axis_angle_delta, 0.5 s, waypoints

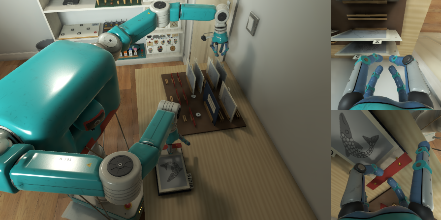R 382 75 813, 1 -2 -100, -46 89 -2, 17, tips 0 -16 112, 85 0 118, 0 14 111, -85 0 118. L 473 670 922, 12 5 -99, -95 28 -10, 23, tips 0 18 123, 18 0 123, 0 -18 123, -18 0 123. Base. Camera 526 -369 1549, -22 64 -74, 94 33 0

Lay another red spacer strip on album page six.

right position: 0.0 0.1 -0.7; gripper: 0.2; thumb: 0.0 0.7 -0.5; index: 0.0 0.0 0.0; middle: 0.0 -0.9 -0.6; ring: 0.0 0.0 0.0
left position: 0.0 0.0 0.0; gripper: 2.3; thumb: 0.0 0.0 0.0; index: 0.0 0.0 0.0; middle: 0.0 0.0 -0.1; ring: 0.0 0.0 0.0
base: 0.0 0.0 0.0
